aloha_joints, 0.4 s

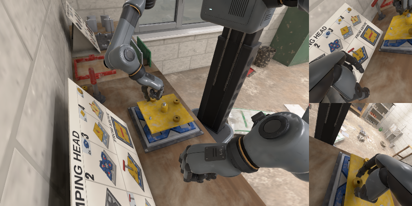R joints 78 25 -105 46 -35 75 59, 539 -6 865, 0 -1 -100, -75 66 -1, 10, tips 14 28 123, 25 65 124, 6 44 67, -13 40 59. L joints 69 57 -101 42 -21 52 95, 686 326 915, 0 0 -100, -57 82 0, 24, tips 17 -19 124, 26 -74 125, 6 -44 75, -13 -41 66. Torso joints 697. Camera 906 402 1324, -51 -55 -66, -75 66 2
[1.212, 0.998, -1.756, 0.741, -0.371, 0.909, 1.650, 0.25, 0.017, -0.019, 0.124, 0.026, -0.074, 0.125, 0.006, -0.044, 0.075, -0.013, -0.041, 0.066, 1.359, 0.438, -1.836, 0.804, -0.617, 1.306, 1.033, 0.10, 0.014, 0.028, 0.123, 0.025, 0.065, 0.124, 0.006, 0.044, 0.067, -0.013, 0.040, 0.059, 0.697]

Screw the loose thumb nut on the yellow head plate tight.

[1.211, 0.997, -1.756, 0.739, -0.370, 0.910, 1.649, 0.25, 0.017, -0.019, 0.124, 0.026, -0.074, 0.125, 0.006, -0.044, 0.075, -0.013, -0.041, 0.066, 1.359, 0.758, -1.856, 1.314, -0.616, 0.623, 1.727, 0.00, 0.019, 0.044, 0.119, 0.024, 0.050, 0.120, 0.006, 0.045, 0.064, -0.013, 0.041, 0.057, 0.697]
